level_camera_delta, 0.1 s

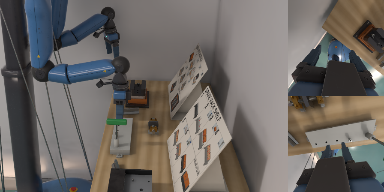R -77 740 1475, 0 100 1, -1 1 -100, 36. L -147 649 2033, 12 99 6, 45 0 -90, 94. Base. Camera 1700, 1 40 92, 100 -4 0

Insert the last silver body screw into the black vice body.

R493508457499500500500 L500500500 B500500500
